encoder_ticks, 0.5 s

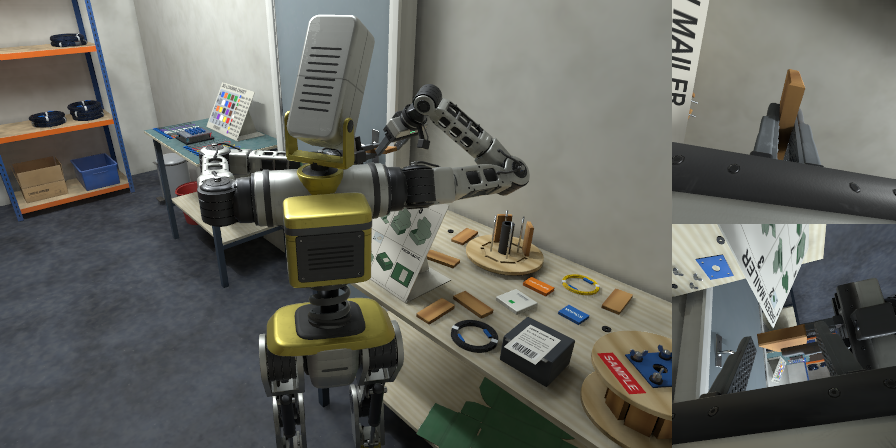R joints 63 70 -17 135 97 -95 30, 359 -232 1188, 55 33 -77, -51 86 0, 64. L joints 88 11 -93 114 -5 -43 15, 406 -204 1170, 50 -86 0, 17 10 98, 11. Torso joints 439. Base. Camera -932 86 1620, 88 -11 -46, -13 -99 -2
2761,2845,1859,3586,3150,963,2392,64,3055,2176,991,3344,1991,1559,2214,11,439,0,0,2048

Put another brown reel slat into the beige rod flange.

2874,2776,1778,3530,3147,888,2408,64,2955,2172,1072,3342,2024,1564,2346,0,440,0,0,2048
